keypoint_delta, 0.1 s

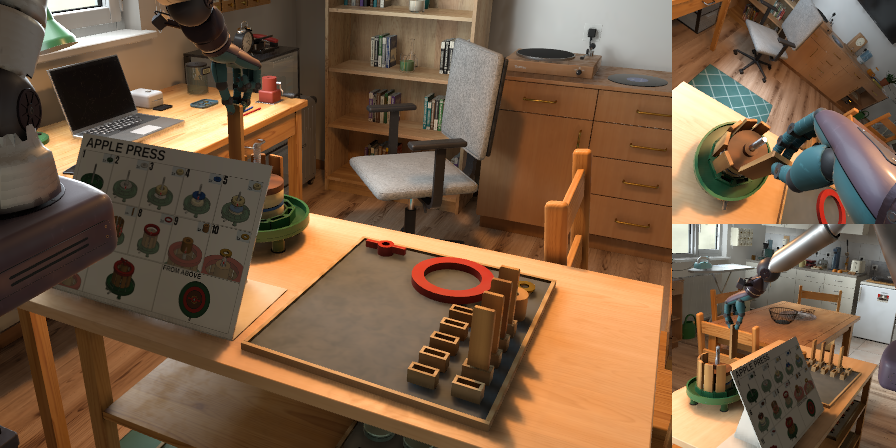R -196 340 1303, 3 100 1, 52 -2 86, 7, tips 15 36 125, 23 58 125, 7 58 125, -10 41 64, -22 39 58. Base. Camera 651, 0 41 91, 100 -1 0

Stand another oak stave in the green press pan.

R497507503504500508496500495t500504499i500498499m500499499r500500500l500500500 B500500500
